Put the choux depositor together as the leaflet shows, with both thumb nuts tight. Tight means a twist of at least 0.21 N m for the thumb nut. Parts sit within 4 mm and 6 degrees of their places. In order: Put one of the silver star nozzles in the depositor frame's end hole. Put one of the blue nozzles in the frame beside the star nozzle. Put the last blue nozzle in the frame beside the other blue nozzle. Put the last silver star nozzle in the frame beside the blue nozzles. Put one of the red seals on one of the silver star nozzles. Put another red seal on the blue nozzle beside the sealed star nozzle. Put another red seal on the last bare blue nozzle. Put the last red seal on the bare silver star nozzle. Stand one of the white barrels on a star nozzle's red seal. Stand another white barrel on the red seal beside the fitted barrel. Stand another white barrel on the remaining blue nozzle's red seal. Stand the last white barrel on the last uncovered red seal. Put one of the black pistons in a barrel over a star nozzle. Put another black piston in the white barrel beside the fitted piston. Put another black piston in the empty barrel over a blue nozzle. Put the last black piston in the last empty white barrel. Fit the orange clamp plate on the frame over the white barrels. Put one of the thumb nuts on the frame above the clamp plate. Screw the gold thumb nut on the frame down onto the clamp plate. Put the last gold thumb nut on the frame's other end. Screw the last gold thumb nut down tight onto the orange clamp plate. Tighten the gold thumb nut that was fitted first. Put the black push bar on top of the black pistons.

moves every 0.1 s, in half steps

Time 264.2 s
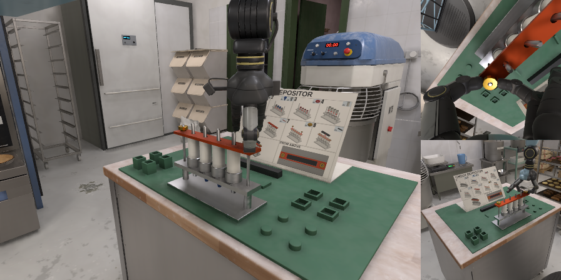C517 R521547395501600505519495598025t500473657i530620661m500522659r470619662e516363383

R500498500500610500500t500508497i500492506m500490496r500492506
R500498500502610499500i500492506r500493505
R501498502502610499500i500492506m500489496r500492505
R501498502500610500500i500492505
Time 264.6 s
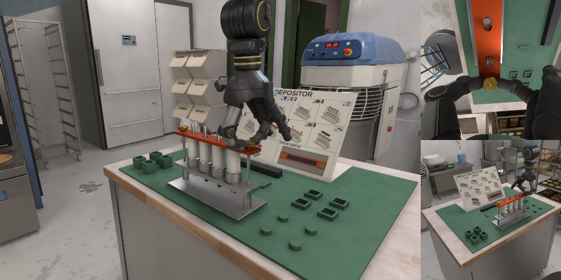C517 R521547395504600503583495555024t500474658i530611668m500522660r470609669e512363385

R501500502500610500500i500496502m500489495r500494503
R501500502500610500500r500494503
R500498500500602500500t500505498i500499501m500492497r500496502
R500498500500568500500t500502499i500500501m500497499r500501500
